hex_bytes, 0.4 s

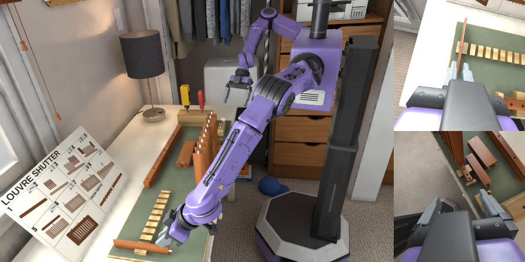R 135 544 1180, -33 77 -55, -85 1 52, 94. L -157 666 524, -63 76 13, 20 0 98, 16. Base. Camera 746, -4 50 86, 100 9 0

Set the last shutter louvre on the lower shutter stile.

80080080080080080000077880C8B0800800800D5A800800800
